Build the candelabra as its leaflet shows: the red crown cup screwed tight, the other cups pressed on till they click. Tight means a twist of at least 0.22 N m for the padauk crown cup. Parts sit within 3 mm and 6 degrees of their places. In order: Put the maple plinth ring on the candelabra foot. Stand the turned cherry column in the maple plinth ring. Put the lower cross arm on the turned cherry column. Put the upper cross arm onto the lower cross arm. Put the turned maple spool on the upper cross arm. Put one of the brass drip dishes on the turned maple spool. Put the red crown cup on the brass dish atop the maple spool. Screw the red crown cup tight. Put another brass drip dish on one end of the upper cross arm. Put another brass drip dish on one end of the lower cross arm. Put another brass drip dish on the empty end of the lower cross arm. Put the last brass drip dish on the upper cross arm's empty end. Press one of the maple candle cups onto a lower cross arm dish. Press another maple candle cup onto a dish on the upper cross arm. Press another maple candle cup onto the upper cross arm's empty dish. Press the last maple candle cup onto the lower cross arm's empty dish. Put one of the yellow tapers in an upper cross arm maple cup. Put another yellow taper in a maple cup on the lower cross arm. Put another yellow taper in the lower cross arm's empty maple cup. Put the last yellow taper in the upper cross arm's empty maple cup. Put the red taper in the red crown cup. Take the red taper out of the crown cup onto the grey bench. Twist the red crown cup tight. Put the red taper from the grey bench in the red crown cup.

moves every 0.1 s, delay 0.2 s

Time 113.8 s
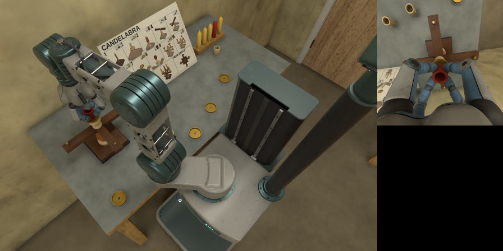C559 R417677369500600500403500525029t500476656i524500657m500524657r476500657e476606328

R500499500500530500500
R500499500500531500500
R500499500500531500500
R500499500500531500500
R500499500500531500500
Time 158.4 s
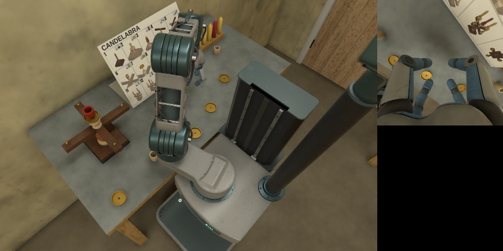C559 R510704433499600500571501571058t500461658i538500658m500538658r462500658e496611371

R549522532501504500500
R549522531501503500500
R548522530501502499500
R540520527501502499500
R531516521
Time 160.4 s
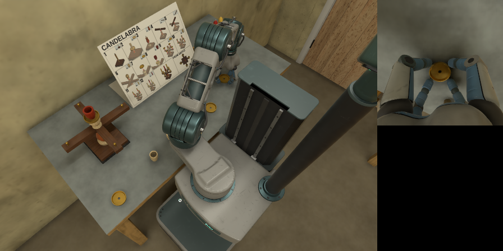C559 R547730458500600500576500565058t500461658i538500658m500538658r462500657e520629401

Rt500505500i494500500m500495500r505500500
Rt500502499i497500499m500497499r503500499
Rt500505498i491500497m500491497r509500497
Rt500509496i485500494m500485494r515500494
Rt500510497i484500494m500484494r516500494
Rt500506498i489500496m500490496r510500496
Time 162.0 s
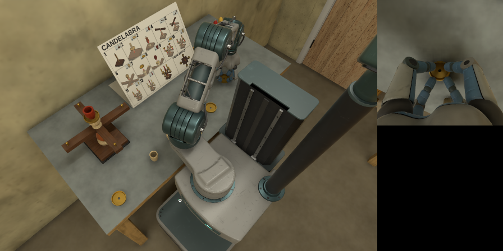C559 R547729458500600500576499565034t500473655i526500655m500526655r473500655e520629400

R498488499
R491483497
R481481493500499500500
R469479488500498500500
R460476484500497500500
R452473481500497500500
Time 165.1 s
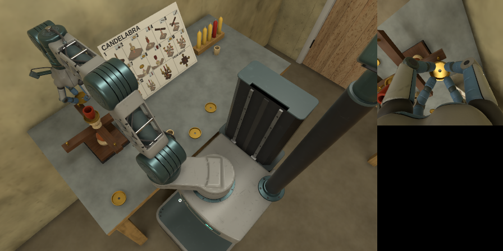C559 R399686391501600500548500588034t500473655i526500656m500526656r473500655e454616345

hold
hold
hold
hold
R500504500
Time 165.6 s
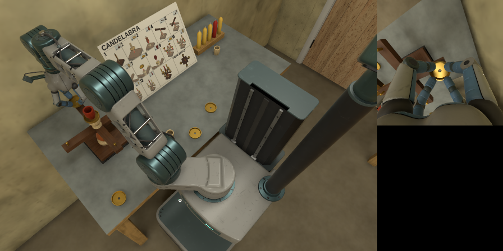C559 R397687390500600500547500588034t500473655i526500656m500526656r473500655e453616346

R500508500
R500510500
R501509500
hold
R500501499
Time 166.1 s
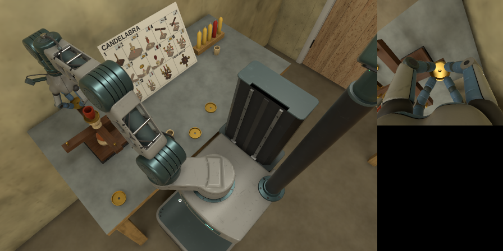C559 R397691390500600500547500588034t500473655i526500656m500526656r473500655e453617346

R500500499
hold
hold
R500504500
R500509500i490500496
R500507500t500502500i494500498m500495498r506500498
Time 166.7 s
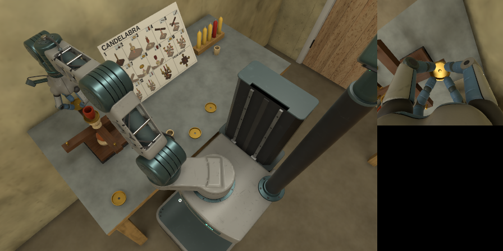C559 R397692390500600500547500588034t500473655i526500656m500526656r473500655e453617345

R500502500t500497501i502500500m500502500r498500500
Rt500494502i507500502m500507502r494500502
Rt500493502i508500502m500509502r492500502
Rt500494502m500506502r494500502
Rt500498501
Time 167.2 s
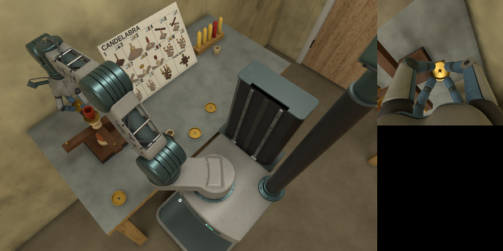C559 R397694390500600500547500588040t500469657i529500656m500529656r471500656e453617346

Ri501500500
R500499500
R502492500
R506484501500501500500
R519484504500503500500
R533488508500504500500
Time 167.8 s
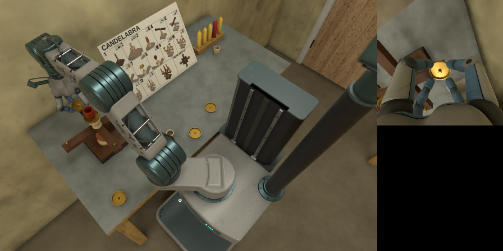C559 R397692390500600500547500588048t500466658i533500657m500533658r466500657e454616345

R548491511500505500500
R558492512500507499500
R563494513499509499500
R564497513499510499500
R564500513500511499500
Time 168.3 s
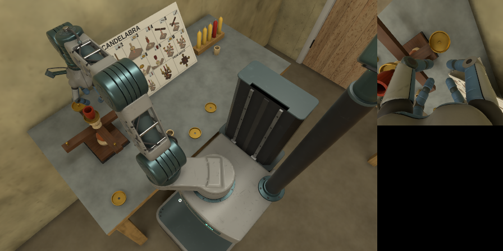C559 R420686395499600501556500583048t500466658i533500657m500533658r466500657e468609340

R564502512500512499500t500495500i505500500m500505500r495500500
R563506510500512499500
R563511509500513499500
R562517507500513499500
R561522506500514499500
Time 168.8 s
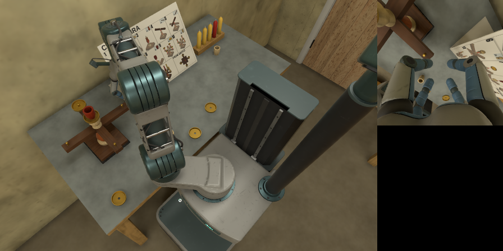C559 R453687402499600500572500570056t500462658i537500657m500537658r462500658e480606335

R558527506500515499500
R556531505500515499500
R557531506500514499500
R558528509500514500500
R558526511500514500500
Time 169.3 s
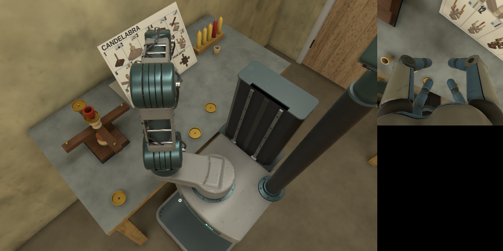C559 R485701405500600500587500549058t500461658i538500657m500538658r461500658e484606341

R558526512500514499500
R557526511500513499500
R555525510500512499500
R547521508501509499500
R535517506501507499500
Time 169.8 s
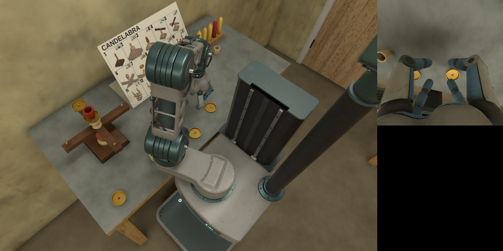C559 R516716411499600499597501525058t500461658i538500657m500538658r461500658e495608359

R519509503
R507503501
hold
hold
R499509501e505501509
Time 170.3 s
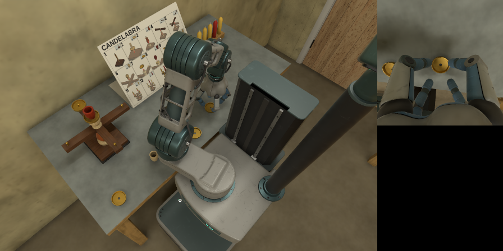C559 R529721413500600500598500517058t500461658i538500657m500538658r461500658e501610365

R499519502
R500521502
R499517500
R499510500
hold
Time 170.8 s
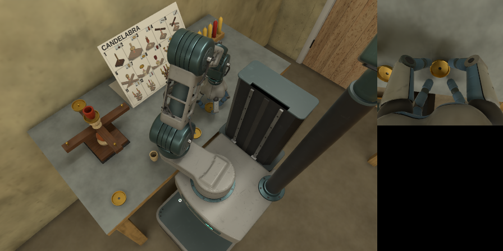C559 R528729413500600500598500517058t500461658i538500657m500538658r461500658e504612370

hold
Rt500507500i495500500m500494500r505500500
hold
Rt500507499i495500500m500494500r505500500
Rt500502499i495500500m500498500r505500500
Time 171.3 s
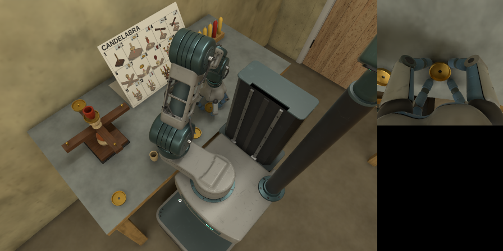C559 R528730414500600500598500517052t500465658i536500657m500536658r464500658e504612371

Ri495500500m500499499r502500500
Rt500504499i496500499m500494498r504500499
Rt500508497i491500496m500488496r510500496
Rt500507498m500489497
Ri493500497m500491497r508500497
R500501499t500504499m500493498
R500501500t500503499i497500499m500495498r504500499
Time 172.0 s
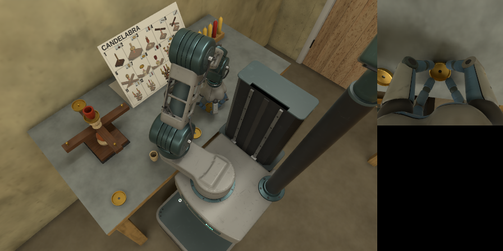C559 R528730414500600500598499517039t500471656i529500656m500529657r471500656e504612370

Rt500504499i496500499m500495498r504500499
Rt500504499i495500499m500494498r505500499
Rt500504499i494500498m500492497r506500498
Rt500505498i493500497m500491497r508500497
R500501500i491500497m500490496r509500497
R500495499t500506498m500489496r509500496
R498487499500499500500
R492480496500496500500
R485475492500493500500
